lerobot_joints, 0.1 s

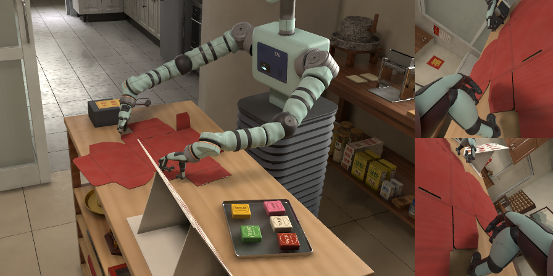R joints 60 35 -40 50 101 -48 -37, 694 -188 14, 26 10 -96, 62 74 24, 29, tips 13 11 91, 13 68 92, 5 36 62. L joints 58 30 -26 47 95 -59 -42, 690 185 15, 25 -11 -96, -56 79 -24, 28, tips 13 -11 91, 13 -68 91, 5 -36 63. Torso joints 247. Base. Camera 1390 1385 877, -51 -73 -46, -83 56 5
{"right_j1.pos": 60.4, "right_j2.pos": 35.2, "right_j3.pos": -40.4, "right_j4.pos": 49.7, "right_j5.pos": 100.7, "right_j6.pos": -47.6, "right_j7.pos": -37.2, "right_grip.pos": 36, "right_thumb_x.pos": 13.1, "right_thumb_y.pos": 10.7, "right_thumb_z.pos": 90.7, "right_index_x.pos": 13.3, "right_index_y.pos": 67.6, "right_index_z.pos": 91.6, "right_middle_x.pos": 5.1, "right_middle_y.pos": 36.4, "right_middle_z.pos": 62.1, "left_j1.pos": 58.2, "left_j2.pos": 29.9, "left_j3.pos": -25.5, "left_j4.pos": 47.4, "left_j5.pos": 95.4, "left_j6.pos": -58.6, "left_j7.pos": -42.3, "left_grip.pos": 35, "left_thumb_x.pos": 13.4, "left_thumb_y.pos": -11.1, "left_thumb_z.pos": 90.8, "left_index_x.pos": 13.4, "left_index_y.pos": -67.7, "left_index_z.pos": 91.3, "left_middle_x.pos": 4.9, "left_middle_y.pos": -36.5, "left_middle_z.pos": 62.5, "t1.pos": 246.8, "forward.pos": 0.0, "left.pos": 0.0, "turn_left.pos": 0.0}

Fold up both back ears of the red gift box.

{"right_j1.pos": 60.1, "right_j2.pos": 33.6, "right_j3.pos": -40.0, "right_j4.pos": 47.5, "right_j5.pos": 100.7, "right_j6.pos": -46.6, "right_j7.pos": -39.5, "right_grip.pos": 35, "right_thumb_x.pos": 13.0, "right_thumb_y.pos": 10.4, "right_thumb_z.pos": 90.4, "right_index_x.pos": 13.3, "right_index_y.pos": 67.7, "right_index_z.pos": 91.6, "right_middle_x.pos": 5.1, "right_middle_y.pos": 36.4, "right_middle_z.pos": 62.1, "left_j1.pos": 58.0, "left_j2.pos": 28.6, "left_j3.pos": -25.3, "left_j4.pos": 45.2, "left_j5.pos": 95.2, "left_j6.pos": -57.3, "left_j7.pos": -44.7, "left_grip.pos": 35, "left_thumb_x.pos": 13.4, "left_thumb_y.pos": -11.2, "left_thumb_z.pos": 90.7, "left_index_x.pos": 13.4, "left_index_y.pos": -67.4, "left_index_z.pos": 91.4, "left_middle_x.pos": 4.9, "left_middle_y.pos": -36.6, "left_middle_z.pos": 62.8, "t1.pos": 246.8, "forward.pos": 0.0, "left.pos": 0.0, "turn_left.pos": 0.0}
